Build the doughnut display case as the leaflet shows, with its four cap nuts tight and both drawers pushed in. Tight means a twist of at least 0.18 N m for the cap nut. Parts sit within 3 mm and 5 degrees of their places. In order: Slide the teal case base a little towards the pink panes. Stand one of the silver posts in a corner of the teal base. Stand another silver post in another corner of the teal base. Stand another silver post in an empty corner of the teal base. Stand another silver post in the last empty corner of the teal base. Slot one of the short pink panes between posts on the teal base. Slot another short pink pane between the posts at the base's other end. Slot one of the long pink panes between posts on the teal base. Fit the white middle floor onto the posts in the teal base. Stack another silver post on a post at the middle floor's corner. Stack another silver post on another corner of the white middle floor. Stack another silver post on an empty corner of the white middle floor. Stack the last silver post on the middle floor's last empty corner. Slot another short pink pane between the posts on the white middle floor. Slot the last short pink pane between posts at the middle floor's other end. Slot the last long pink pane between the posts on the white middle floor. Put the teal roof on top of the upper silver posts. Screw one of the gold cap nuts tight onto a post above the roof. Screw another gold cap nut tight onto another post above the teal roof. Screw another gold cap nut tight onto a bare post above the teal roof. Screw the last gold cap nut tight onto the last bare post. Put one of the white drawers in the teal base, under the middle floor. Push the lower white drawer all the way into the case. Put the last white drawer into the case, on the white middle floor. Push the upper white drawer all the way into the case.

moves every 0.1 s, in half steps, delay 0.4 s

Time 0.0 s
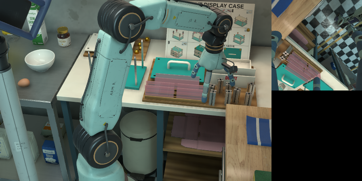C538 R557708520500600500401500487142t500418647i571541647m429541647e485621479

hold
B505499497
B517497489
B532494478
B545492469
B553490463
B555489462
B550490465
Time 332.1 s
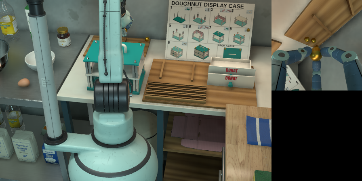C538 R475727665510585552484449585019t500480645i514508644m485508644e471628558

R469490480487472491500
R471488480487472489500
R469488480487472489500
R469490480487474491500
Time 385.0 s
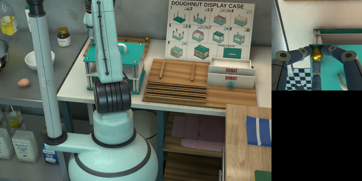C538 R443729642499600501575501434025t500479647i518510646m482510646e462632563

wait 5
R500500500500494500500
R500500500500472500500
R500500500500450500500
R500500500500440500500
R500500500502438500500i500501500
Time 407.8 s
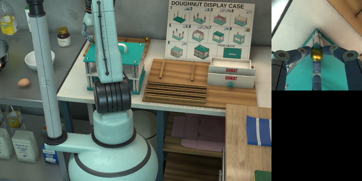C538 R443729642499600502600501498024t500480647i517510647m483510646e462632563

Rt500510496i490494494m509495495
Rt500511495i488493493m511494494
Rm511494495
Ri489493494
hold
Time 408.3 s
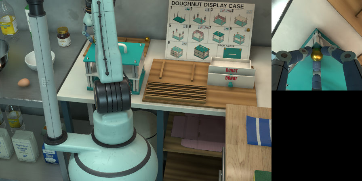C538 R443729642499600502600501498020t500482647i515509647m484509646e462632563

hold
hold
hold
hold
hold
R500498498500500500500
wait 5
R500498500
Rt500508496i490495495m508495496
Rt500506498i492496496m507496497
hold
hold
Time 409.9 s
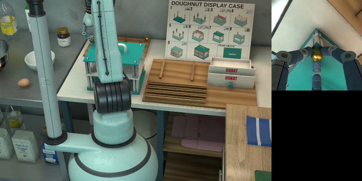C538 R443729642499600502600501498019t500483646i516509646m485509646e462632563

Ri492496497
hold
R500500500500502500500t500506497i491495496m507496496
R500500500500510500500
R500500500500518500500
R500500500500520500500
R500500500500520500500i490496495m507495496
R500500500500520500500t500504498i492498496m505495497
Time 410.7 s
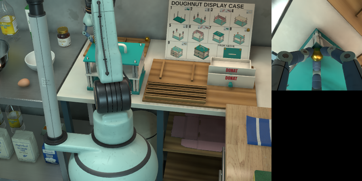C538 R443729642499600502600501495016t500485646i515508646m486509645e462632563

R500500500498520500500
R500500500498520500500
R500500500500522500500
R500498498500522500500
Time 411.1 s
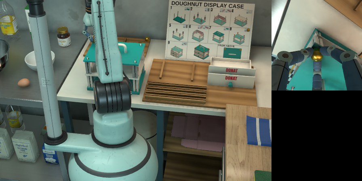C538 R443729642499600502598501480016t500485646i515507646m486509645e462632563

R500498498500520500500
R500500500500520500500i491500497m504494497
R500500500500522500500t500505498i490500497m505493497
R500498500500522500500t500504498i491500497m504493497
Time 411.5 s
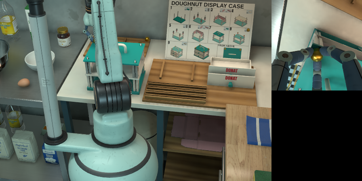C538 R443729642500600502593501465016t500485646i515507646m486510645e462632563

R500498498500520500500t500505498i490500496m506493497
R500500498500520500500t500506498i489499496m507492496
R500500500500520500500t500507497i488498495m508492495
R500500500500520500500i488499495
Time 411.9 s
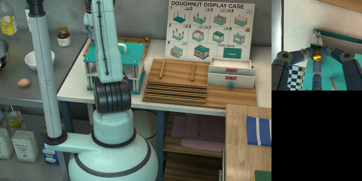C538 R443729642500600502587501450016t500485646i514507646m485509646e462632564

R500500500500520500500m508491495
R500500500500512500500
hold
hold
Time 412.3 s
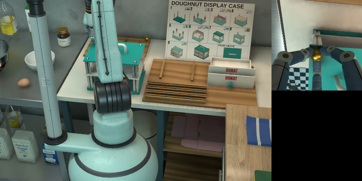C538 R443729642500600502579501438016t500485646i514507646m486509646e462632564

Rt500505498i492499497m505494497
Rt500501499i497500499m502498499
Rt500499500i501501500m499501500
Rt500497500i503502500m497501500
Rt500496500i503502500m496502500
Ri503502500m498501500
Rt500497500i502502500
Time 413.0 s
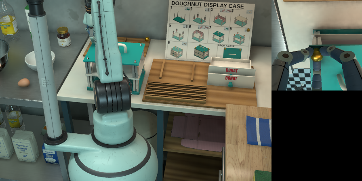C538 R443729642500600502575501434017t500484646i515507646m485509646e462632564

Rt500498500m499500500
hold
hold
hold
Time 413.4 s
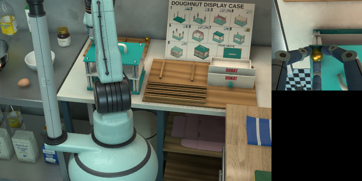C538 R443729642500600502575501434025t500479646i518510646m482511646e462632564

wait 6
R500500500500494500500
R500500500500472500500
R500500498500450500500
R502500498500440500500
R502500500500438500500
R502500500500438500500i501501501m500500501
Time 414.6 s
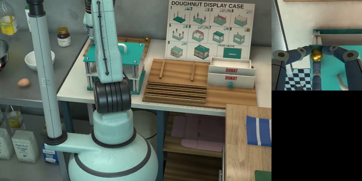C538 R443729642500600502578501438027t500479646i519510646m481511646e462632564

R502500500502444500500t500499501
R500500500502466500500
Rm499501501
hold
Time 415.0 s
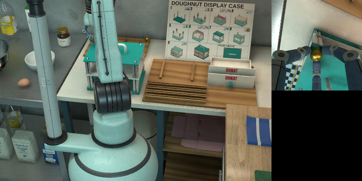C538 R443729642499600502597501477027t500479646i519510646m481511646e462632563

R500502500500500500500
Rm499502501
hold
hold
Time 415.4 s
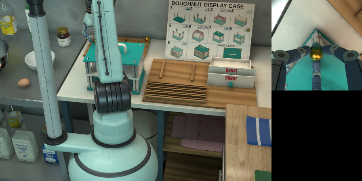C538 R443729642499600502600501498028t500478647i520511647m481510646e463632563

R502502500t500506500i495497500m504499501
Rm504498501
Rt500506500i495497500m505498500
R500502502t500501499i499500499m505497499
R500500500t500504498i497498498m502499499
Rt500512495i488493494m511493494
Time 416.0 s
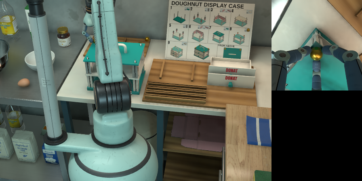C538 R443729641499600502600501498023t500480648i517510647m483509647e463631563

Rt500519492i480488489m519489489
Rt500517492m518490489
Rm516491491
Ri484490491
hold
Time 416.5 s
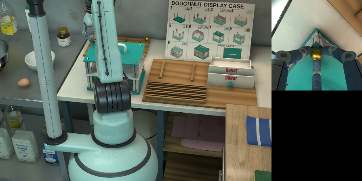C538 R443729642499600502600501498019t500481647i516509647m486508647e463631563

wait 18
R500500500500502500500
R500500500500510500500
R502498500500516500500
R502498500500520500500
R500500500500520500500
R500500500500520500500t500516492i480490488m516488489
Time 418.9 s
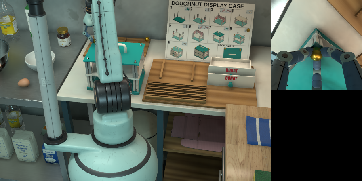C538 R443729642499600502600501494016t500483647i514509646m487508646e463631563

R500498502500522500500t500518491i478489486m518486487
R500498500498522500500t500520489i475489484m519485485
R500498500500520500500m519484486
R500498500500520500500t500519490
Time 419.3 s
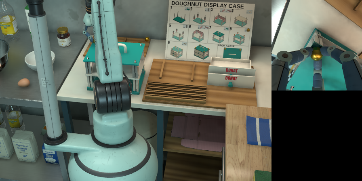C538 R443729641500600502598501480016t500483647i515507646m489509646e463631563

R500498500500522500500
R500498500500522500500
R500500500500494500500
R500500500500486500500
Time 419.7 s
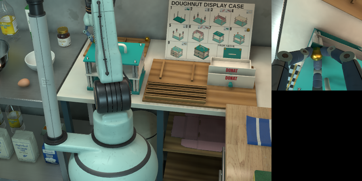C538 R443729641500600502594501465015t500484646i514508646m489509646e462632563

hold
hold
hold
Rt500514493i482492490m514488491
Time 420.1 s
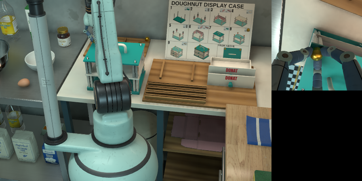C538 R443729641500600502593501464015t500484646i514508646m488508646e462632563

Rt500504499i495498498m504496498
Rt500499500i501501500m499501500
Rt500497500i503502500m497502500
Rt500495499i503502499m496502499
Rm497501500
Rt500498500i502501500m497501500
Rm497501500
Rm497501501
Ri501500501m498500501
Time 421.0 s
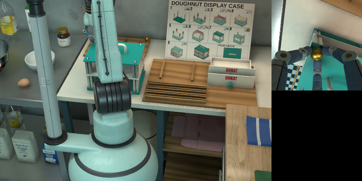C538 R443729641500600502593501463024t500479646i517510646m485511646e462632563

hold
hold
Rm498500500
hold
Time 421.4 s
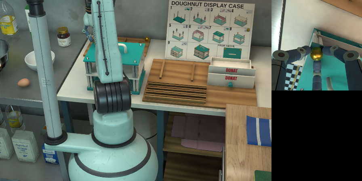C538 R443729641500600502593501463028t500478647i519511647m481511646e462632563

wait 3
R500500500500494500500m499500501
R500500500500472500500
R500500500500450500500
R502502502500446500500
R502502502500466500500m500501500
Rm500502500
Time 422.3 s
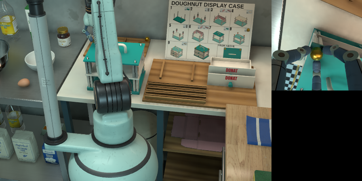C538 R443729641500600502595501468029t500478647i519511647m480511646e462631563

hold
hold
Rm500502501
hold
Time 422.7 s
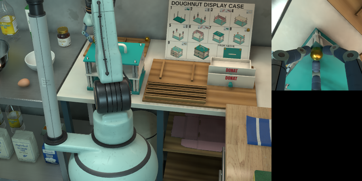C538 R443729642499600502600501498029t500478647i519511647m480510647e463632563

hold
Rt500505500i495497500m504498500
hold
Rt500501500i495497500m505498500
Rt500500499i499499499m505497500
R502500500t500500499m502499500
R500500500t500516493i482489490m516491491
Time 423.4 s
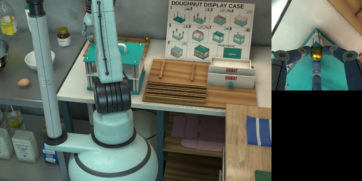C538 R443729642499600502600501497024t500480647i517510647m483510647e463632563

Rt500527486i469482478m528484479
Rm528484479
hold
hold
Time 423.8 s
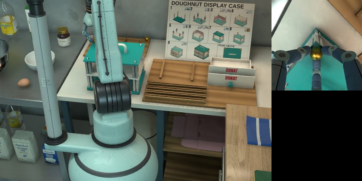C538 R443729642499600502600501497020t500480646i516509647m485508647e463632563

Rt500527485i467481475m530483476
Rt500529482i464480471m533481472
Rt500532479i462478466m536480467
hold
hold
hold
hold
hold
hold
hold
hold
R500498500
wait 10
R500498500500502500500
R500498500500510500500
R500498500500516500500
R500498500500520500500
R500498500500522500500
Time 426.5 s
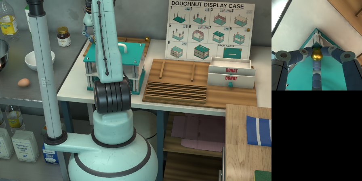C538 R443729642499600502600501497018t500482646i515509646m487508646e462632563

R500498500500522500500t500526485i466483475m529481476
R500498500500520500500t500522488i469486479m525482480
R500498500500520500500i471489481
R500498498500520500500m523481481
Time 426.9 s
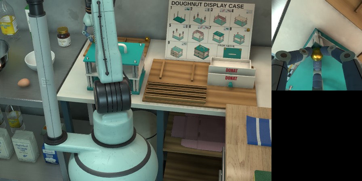C538 R443729642500600502599501483017t500483646i516507646m487510646e462632563

R500498500500520500500t500521487i468490478m524480479
R502498500500520500500t500524485i464489474m526477475
R502498500500522500500t500527483i462487470m529475471
R500498500500522500500t500528481i460487468m530475469
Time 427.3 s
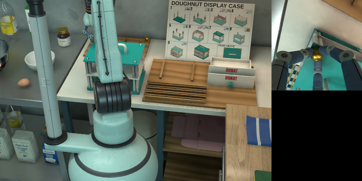C538 R443729642500600502595501468014t500485645i515504645m490510645e462632563

R500498500500522502500m530474469
R500498500500522502500i460488468
R500498500500522500500
R500498500500520500500
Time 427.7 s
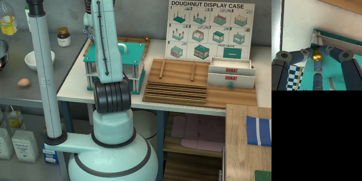C538 R443729642501600502589501454014t500485645i515504645m489510645e462632563

R502498500500520500500
R502498500500520500500i459489468m530472469
hold
hold
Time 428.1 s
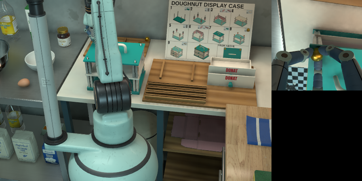C538 R443729642501600502581501441014t500485645i515504645m489510645e462632563

R500498500500502502500t500527483i460489469m530473469
Rt500514493i480492488m517487488
Rt500499500i500500501m500500501
Rt500498500i502501500m498501500
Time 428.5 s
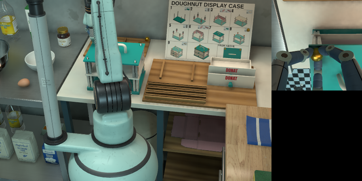C538 R443729642501600502576500435013t500485645i514504645m489510645e462632563

R502498500t500497500i502502500m497501500
hold
hold
hold
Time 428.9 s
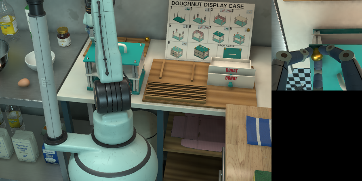C538 R443729642500600502575501434018t500482645i517504646m488511646e462632563

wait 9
Rt500497500i504503500m496502500
Rt500495500i504505500m494501500
Rt500495501i503505501m494501501
Rt500498501i502504501
R500500500500494500500t500499501m498500501
